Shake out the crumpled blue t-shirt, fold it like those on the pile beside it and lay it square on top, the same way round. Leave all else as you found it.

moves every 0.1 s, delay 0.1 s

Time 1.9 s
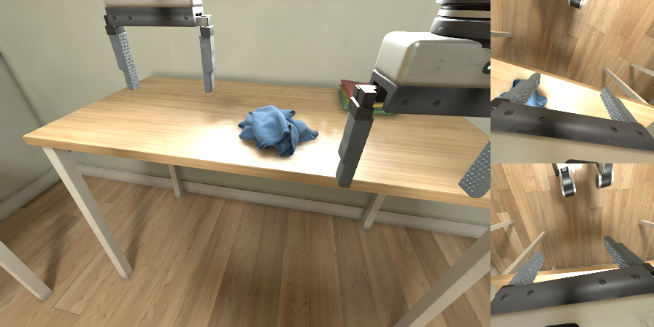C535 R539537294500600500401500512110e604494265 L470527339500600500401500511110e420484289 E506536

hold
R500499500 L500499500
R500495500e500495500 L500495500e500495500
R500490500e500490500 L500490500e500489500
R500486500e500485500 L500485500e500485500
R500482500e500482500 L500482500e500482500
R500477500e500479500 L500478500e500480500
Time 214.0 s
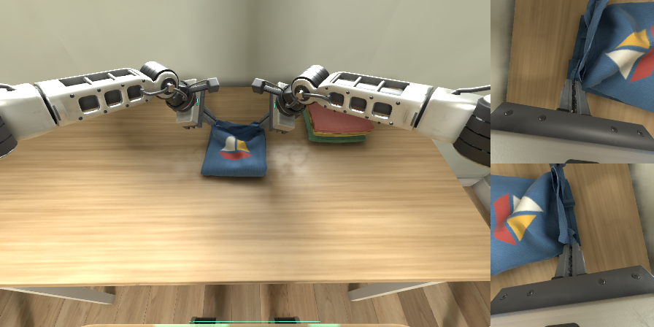C554 R511615369462586535505464593003e581552301 L475615372537586535495539408004e411549299 E500554

R499469478496500500500 L498469477496500500500
R498472476495500500500 L499472476495500500500
R498474474495500500500 L499474474494500500500
R499475472495500500500 L499475472494501500500e485484493
R499475469494500500500 L498475469494501500500e484482492
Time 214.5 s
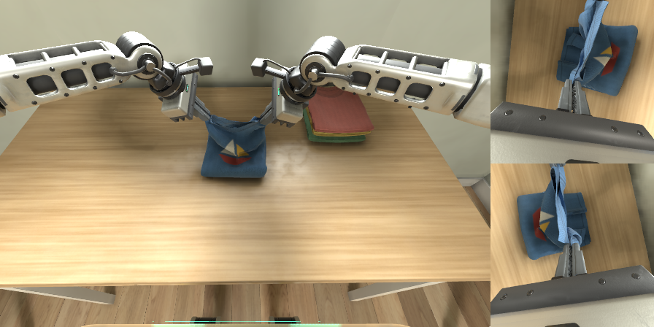C554 R510599355462588528505471596003e589544299 L474599359537589527495531405004e401541296 E500554

R498476467493500500500 L498476466494500500500e485486491
R498477465494500500500 L499477465494500500500e486490490
R498481464494500500500 L499480464494500500500e487489490
R498485463494499500500 L499484463493500500500
R498490464494499500500 L498491464493500499500
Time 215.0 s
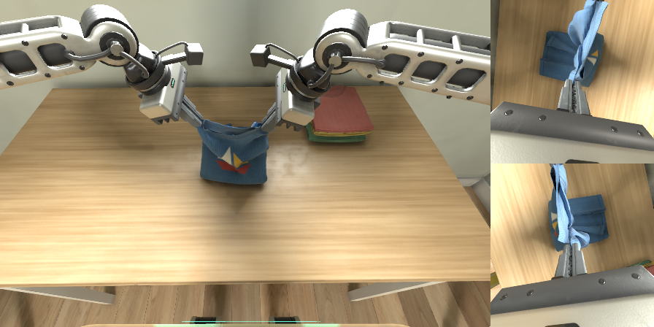C554 R509586334462591517505483598003e596537296 L473586338537591517495520402004e392532290 E500554

R499496464494500500500 L498497464494500499500
R499503464494500500500 L499503464494500500500
R498509463494500500500 L499509464494501500500
R499515463494500500500e503505496 L499514464494501500500
R499519463494500500500 L499518464495500500500
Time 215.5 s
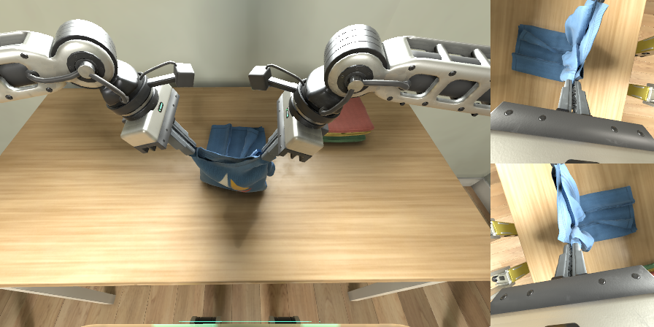C554 R509588314463592508505494600003e600538294 L472588318538592507495509401004e386533284 E500554

R498520464495500500500 L499520464495500500500
R499521466495500500500 L499521466494500500500
R499522469496500499500 L499523469496500501500
R499524471 L499524471498500501500
R499526472499500499500 L499526473499500501500e498510494
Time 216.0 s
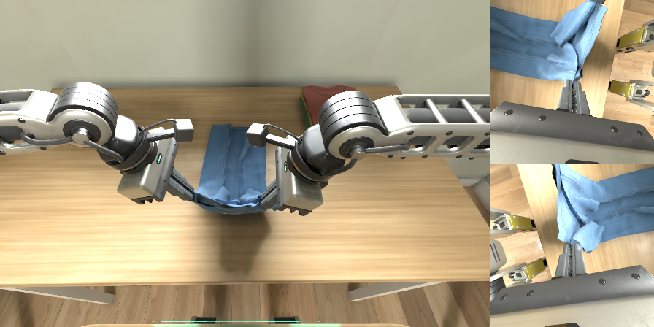C554 R508600296463593501505501600003e600546291 L471600300537593500495502400004e383539278 E500554

R498528474499500499500 L499528474500500502500e500509497
R498530477500499498500 L499530476e501513496
R499532479500499498500 L499532479500500502500
R499533481500500498500 L499533481499500502500
R499533484500501497500 L500532484500500502500
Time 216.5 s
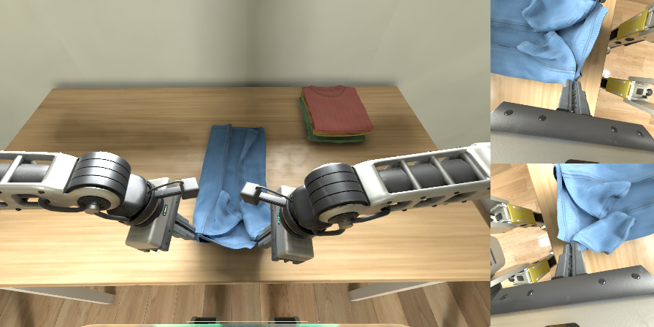C554 R507616284466594500505501600003e598555290 L471616288534594500495502400004e383545277 E500554

R499527488e492515498 L499527488500500502500
R499520493500500498500 L499520492500500502500
R500510497 L500511496
L500503499
hold
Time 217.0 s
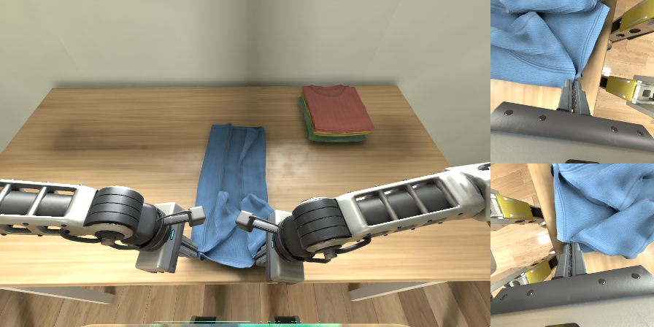C554 R507626279469595501505501600003e594562288 L471626283531595500495502400004e385552276 E500554

R500500500
R500500500500500500510 L500500500500500500510
R500500500500500500506 L500500500500500500506
R500500500500500500505 L500500500500500500503
hold
R500500500499500500500
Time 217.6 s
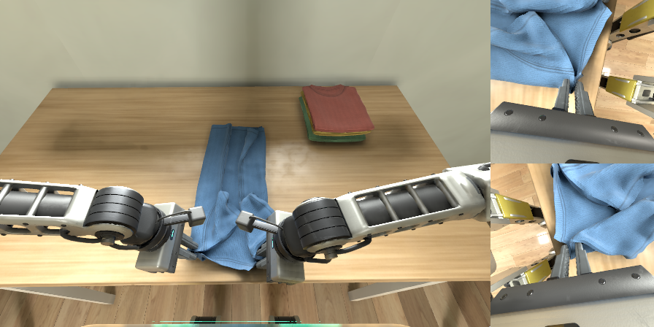C554 R507626279469595501505501600018e594562288 L471626283531595500495502400017e385552276 E500554

hold
hold
hold
hold
R500490498 L500490498500500501503
R501478496500499501504 L499479495500500501505
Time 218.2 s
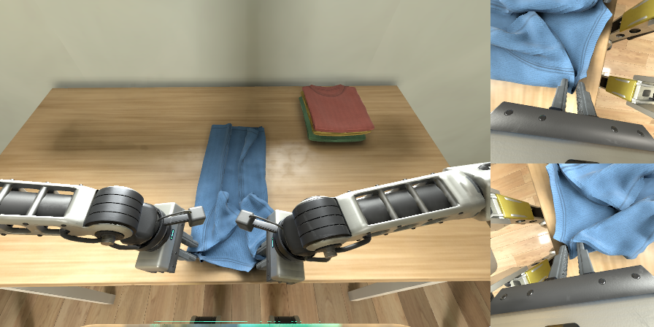C554 R507626279469595500505502600018e594562288 L471626283531595500495502400017e385552276 E500554

R502472496501498500500 L498471495e495485500
R503471497502496500500 L497469497
R503479499502491499500 L496474502502500500500
R503489502503486498500 L495482507503500500504
R503494504504485499500 L495486513503500500500
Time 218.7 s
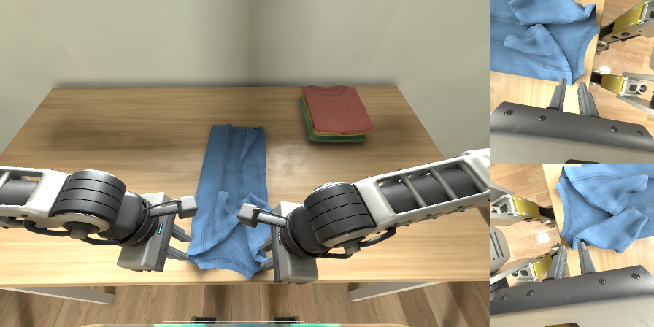C554 R508613278470595500495499600022e596554291 L469611283530595502495504400026e382544275 E500554

R504495505505485499500 L494488517503500500500
R504495507505484499500 L494489520503500500500
R503496508504484499500 L494490523503500500503
R504497510504485498500 L494492526503500500500
R504498510504485498500 L494493528504500500500
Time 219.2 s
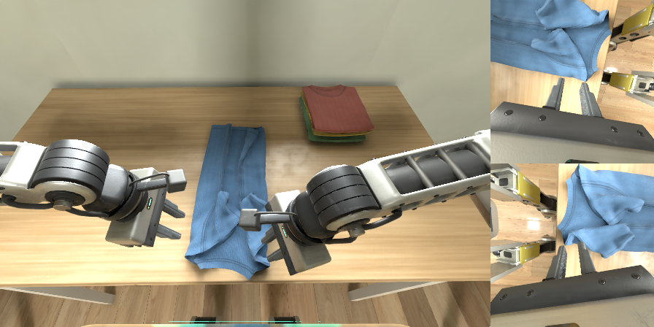C554 R510610281471596499468491594022e597550293 L466605292530595507495509401029e380540274 E500554

R504498509504485499500e501486504 L495494529504500500500
R504498510505485499503 L496495530503500500503
R504499511505485499500 L496496530503500500500e503495506
R504500509504484499500 L497497530504500500500e502495506
R503499509504484498500 L499498528504500500500e505498508
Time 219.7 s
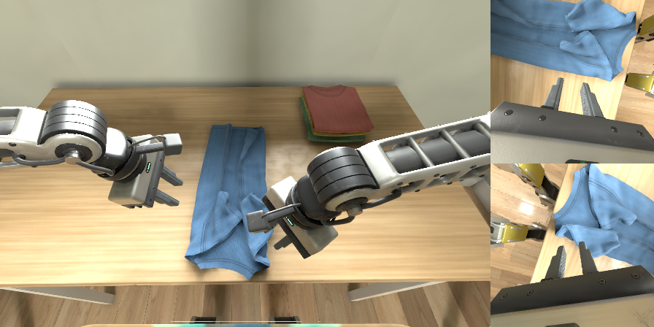C554 R512609287474597500442485580025e597543295 L463602308530594513495515401032e381537275 E500554

R503500508504485498500 L500499527503500500500e506499509
R503501508504485499500 L500500529503500500500
R503501508503484499500 L501501529504499500500
R503501508503484499500 L502501529504500500500
R503501508504485499500 L503502531503500500500
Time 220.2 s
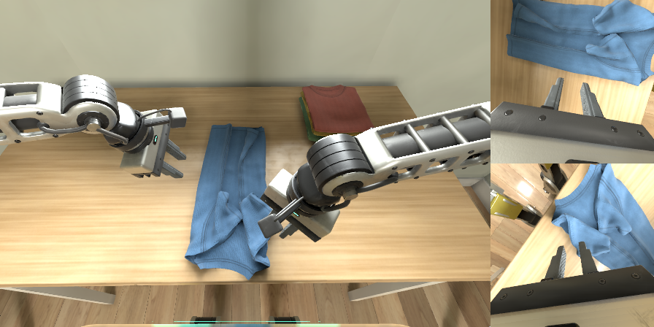C554 R514610292477597499418481555025e597539296 L463602325530593520495522403032e385537281 E500554

R504501509504485499500 L504502532503500500500
R503502509503484499500 L504502532504500500500
R503503508503484498500 L505503533504500500500
R502503508503485498500 L506504535503500500500
R503503509503485499500 L506505536503500500500e518503516
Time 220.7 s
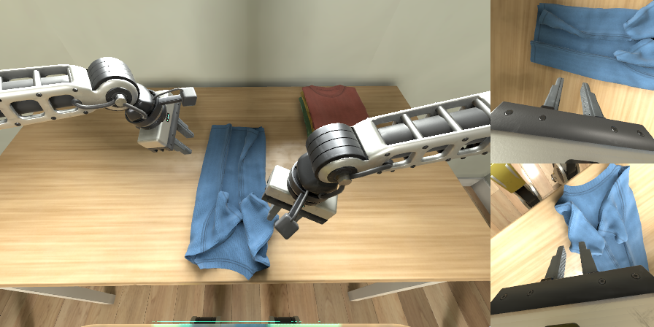C554 R516611296480598499406481527025e596536297 L466604344530592525495528404032e393539289 E500554

R503504509504484499500 L507506536504500500500e519502516
R503504509504484499500 L508507536504499500500
R502504508503485499500 L508507536504499500500
R502504507502488499500 L506506530503500500500
R501503505502491499500 L505505522502500500500
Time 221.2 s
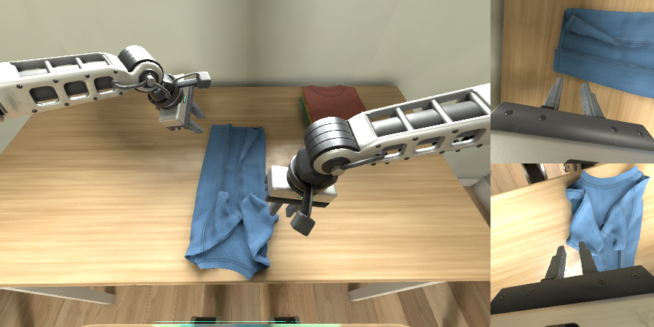C554 R517613301482598499402482497025e595535298 L470607363530590531495534406032e404542298 E500554

L503502511
L501500503501500500500
R500500500500500500500
hold
R500501500
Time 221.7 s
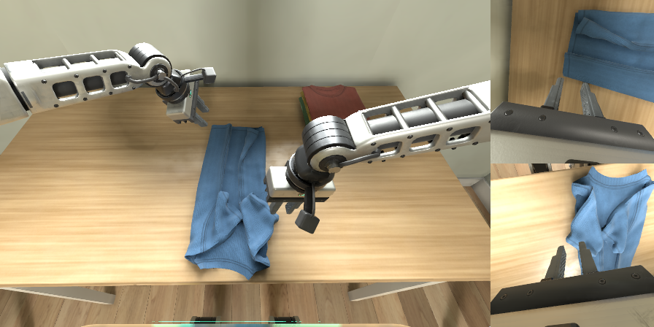C554 R517614302483599500402483491025e595535298 L471608368530590532495535407032e406543299 E500554

R501505501500499500500
R501510502501497500500
R501516503501496500500
R501521503501495500500
R501523502501495501500
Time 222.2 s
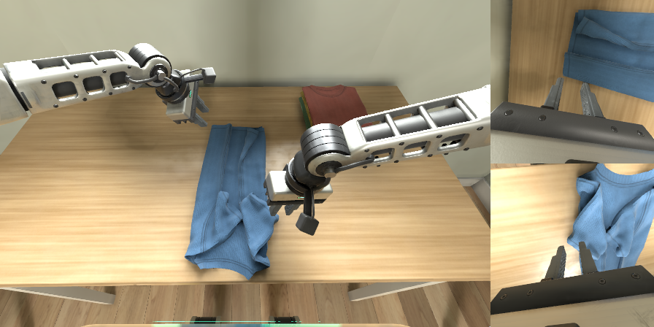C554 R518620303483599500403483485025e594538298 L471608368530590532495535407032e406542299 E500554

R501522501e496508501
R500518500501499500500e495506502
R500512500e497507500
R500507500
R500502500
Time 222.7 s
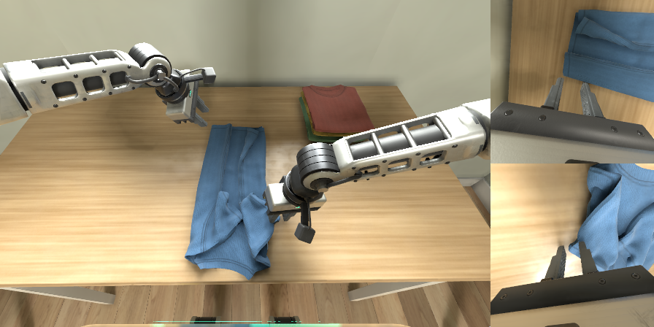C554 R518629303482598500403483482025e592542298 L471608368530590532495535407032e406543299 E500554

hold
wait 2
R500501500
R500502500
R500502500
R499502500
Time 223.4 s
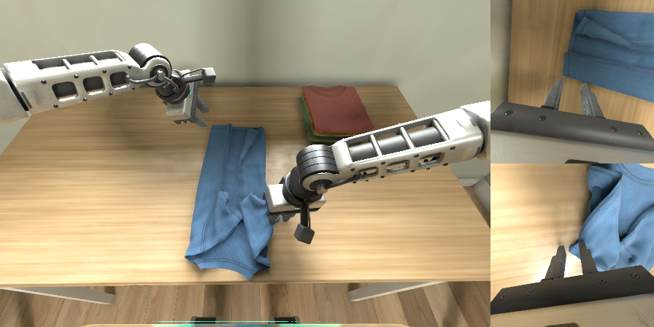C554 R518630303482598500403483482025e592543298 L471608368530590532495535407032e406543299 E500554

hold
R500501500500500500495
R499501500
R499501500500500500493
R498501500
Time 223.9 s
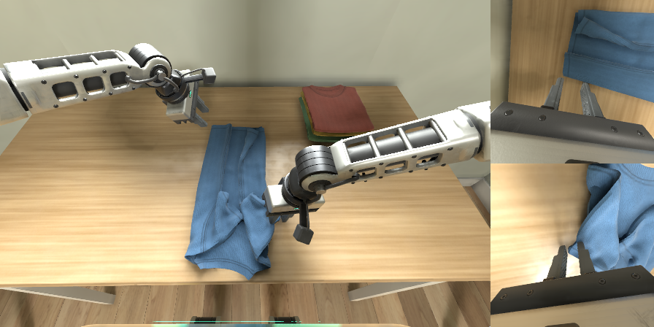C554 R518630303482598500403483482015e591543298 L471608368530590532495535407032e406543299 E500554

R498501500500500500495
R498501500
R498501500500500500497
hold
R499501500500500500495
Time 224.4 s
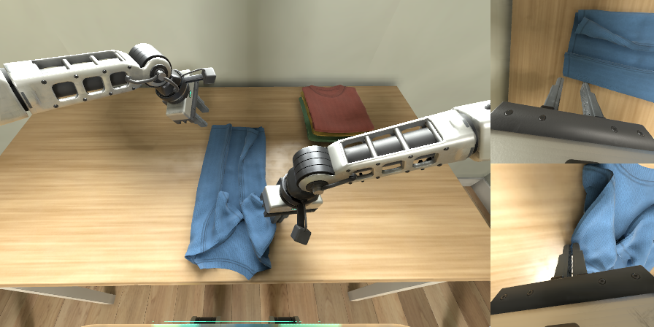C554 R517630303483598500403483482004e591543299 L471608368530590532495535407032e406543299 E500554

R498501500
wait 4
R499502500
hold
hold
hold
R499493500
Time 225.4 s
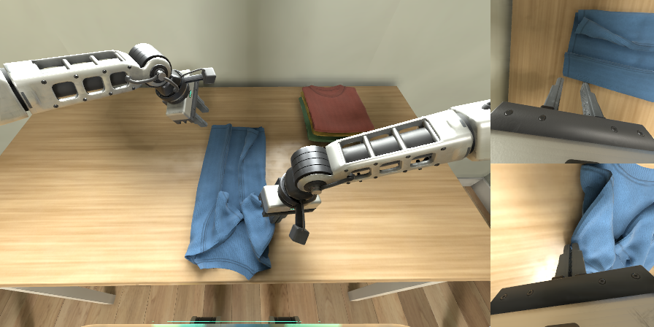C554 R516630303482598500403483482002e590544299 L471608368530590532495535407032e406543299 E500554

R498485499499500499500
R495477499499501497500
R491472498500501497500
R486473497500500495500
R482476497500500493500
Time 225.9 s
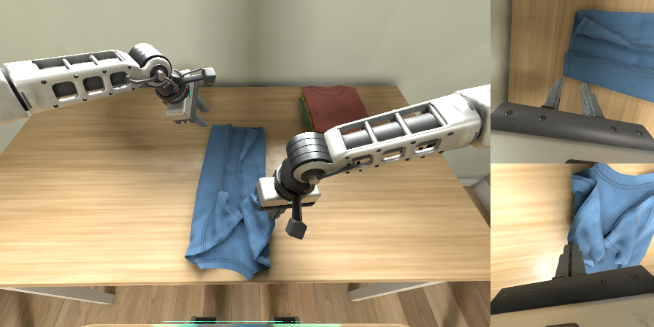C554 R514621303485599500402486483002e589539301 L471608368530590532495535407032e406543299 E500554

R477480496500500492500
R473484495500500492500
R471491495500500491500
R471498494500500490500
R471504493500500490500
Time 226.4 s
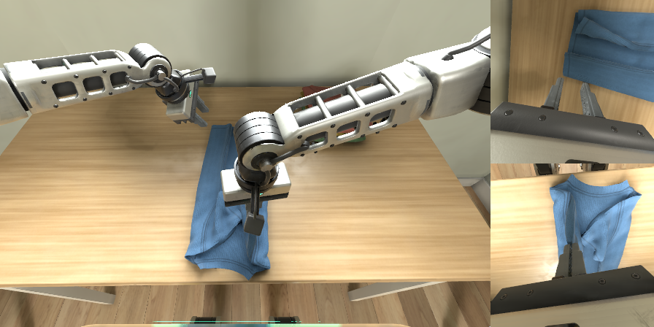C554 R501611300500600500401500483002e569534309 L471608368530590532495535407032e406543299 E500554

R471509493500500490500
R473513494500500489500
R477515495500500490500
R483515496500500492500
R489513498500500494500
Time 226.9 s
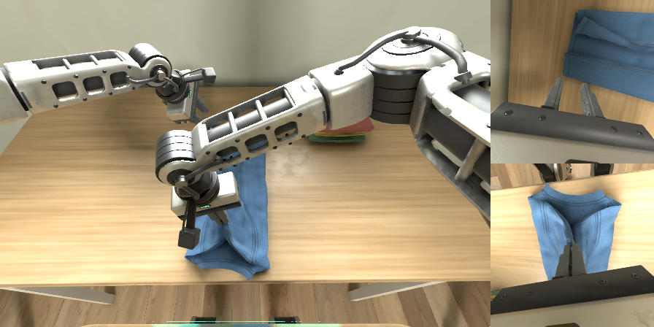C554 R485617297522598499404522483002e538540308 L471608368530590532495535407032e406543299 E500554

R494507499
hold
hold
hold
R498506501500499497500
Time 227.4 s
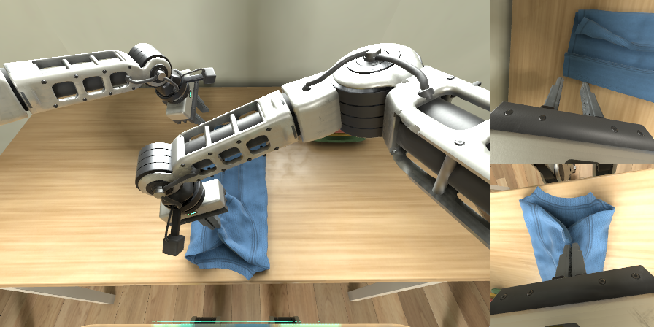C554 R482620296526597499405525483002e535541307 L471608368530590532495535407032e406543299 E500554

R496511501501499495500
R495513500501500494500
R495512500500500495500
R497507500500500497500
hold
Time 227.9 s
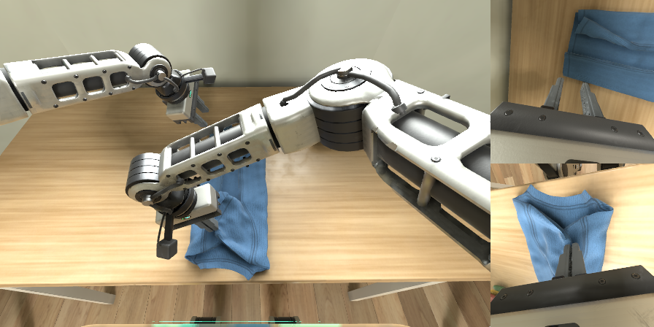C554 R480625297534594500407533482002e528545303 L471608368530590532495535407032e406543299 E500554

R500500500
hold
hold
R499500500500500500510
R498499500500500500515
R498498499
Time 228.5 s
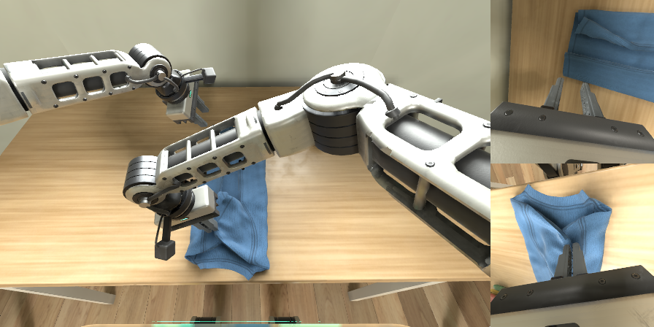C554 R480625297534594500407534483017e527545303 L471608368530590532495535407032e406543299 E500554

R498498499
hold
hold
hold
R498491500
R496481501500501502505
